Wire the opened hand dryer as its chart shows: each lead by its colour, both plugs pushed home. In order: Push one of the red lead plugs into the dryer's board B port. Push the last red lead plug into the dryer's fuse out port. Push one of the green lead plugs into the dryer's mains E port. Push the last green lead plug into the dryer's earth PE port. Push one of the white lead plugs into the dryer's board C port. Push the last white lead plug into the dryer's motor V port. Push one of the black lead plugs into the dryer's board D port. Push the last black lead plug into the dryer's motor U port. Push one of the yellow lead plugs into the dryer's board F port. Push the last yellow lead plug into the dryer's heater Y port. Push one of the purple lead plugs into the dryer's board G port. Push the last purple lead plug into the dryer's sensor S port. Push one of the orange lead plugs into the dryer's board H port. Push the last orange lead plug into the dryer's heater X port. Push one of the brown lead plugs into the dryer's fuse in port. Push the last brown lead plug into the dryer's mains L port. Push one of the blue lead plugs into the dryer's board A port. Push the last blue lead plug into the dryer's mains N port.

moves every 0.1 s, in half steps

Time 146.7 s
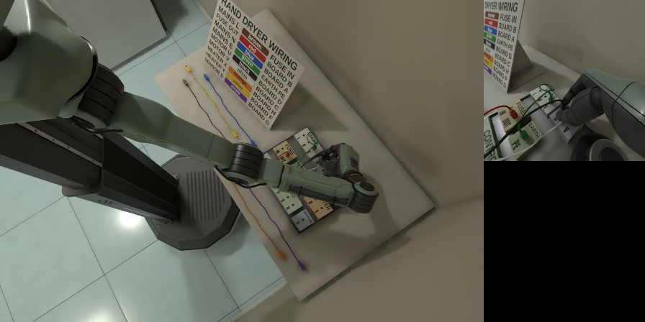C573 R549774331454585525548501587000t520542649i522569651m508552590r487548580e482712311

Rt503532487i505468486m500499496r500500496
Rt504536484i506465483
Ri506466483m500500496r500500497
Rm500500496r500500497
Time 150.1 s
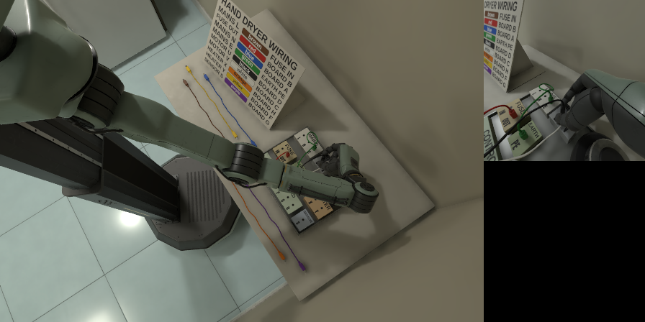C573 R549775331454585525548501587011t520535648i521577650m508552589r487549580e483712311

R515454491
R523434488502500499500
R526418493501498494500
R522402510506494487500
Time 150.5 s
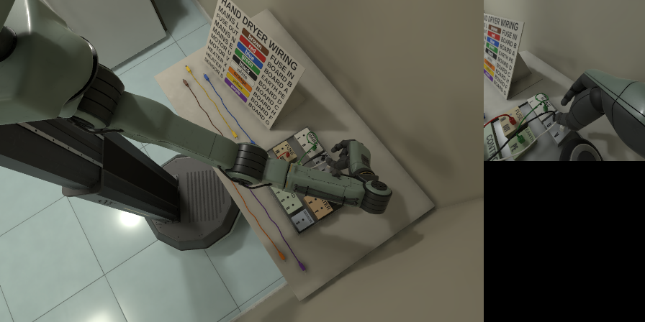C573 R554758329457587525547498588009t520536648i521576650m508552589r487549580e485708309

R513398529511490479500
R496416547512488474500
R480438559515484472500
R464458564517482471500
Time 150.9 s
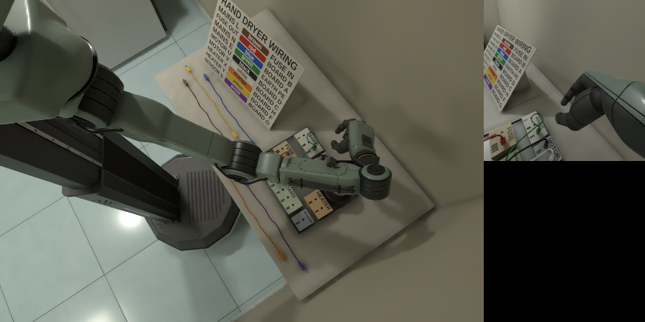C573 R553741340473592530536481591009t520536648i521576650m508552589r487549580e481714313

R444474565517480471500
R426488567519478470500
R413498568519476470500
R403510567517474471500
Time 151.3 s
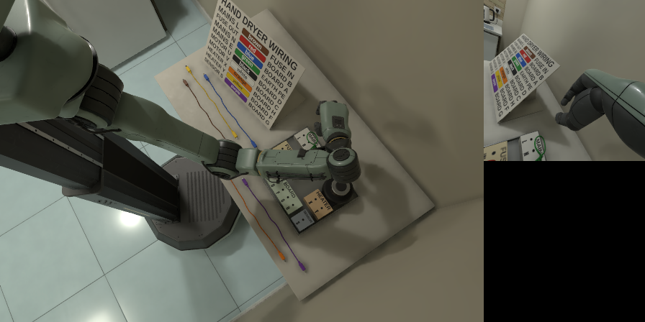C573 R540738353489592537517466592009t520536648i521576650m508552589r487549580e467728319

R398522560515472472500
R398530551517472473500
R399536550516472476500
R401538554514472477500
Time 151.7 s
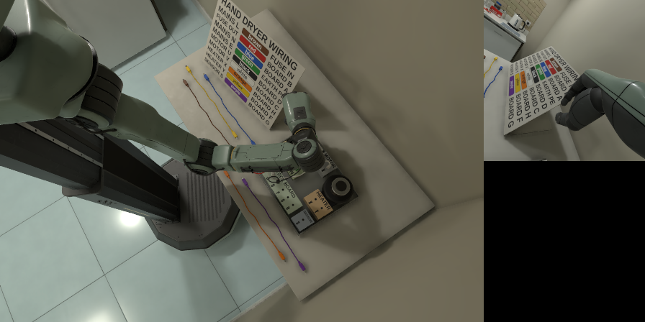C573 R516745367501589546486455588009t520536648i521576650m508552589r487549580e448740325

R402540555512470478500
R402540555512468478500
R405540559514466477500
R407540559514464477500
